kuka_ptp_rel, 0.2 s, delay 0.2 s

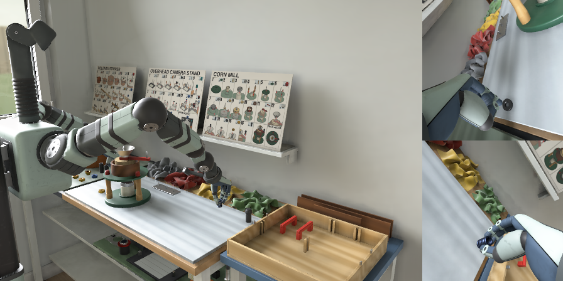R joints 145 53 2 103 16 1 -52, 518 -411 122, 0 0 -100, 100 3 0, 10, tips 13 27 104, 20 52 105, 6 49 105, -8 35 47. L joints 109 53 35 77 13 -27 -93, 562 347 49, 0 0 -100, -71 70 0, 0, tips 18 -36 68, 15 -37 103, 5 -36 63, -9 -34 55. Torso joints 786. Base. Camera -376 -1211 657, 70 66 -25, 68 -73 -1

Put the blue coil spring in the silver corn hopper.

R: PTP_REL {A1 3.19, A2 -3.74, A3 2.95, A4 4.12, A5 3.46, A6 -0.06, A7 5.44}
R: GRIP(0.0)
L: PTP_REL {A1 0.19, A2 0.04, A3 -0.04, A4 0.10, A5 0.11, A6 -0.02, A7 0.00}
SET_torso({t1 -0.9})
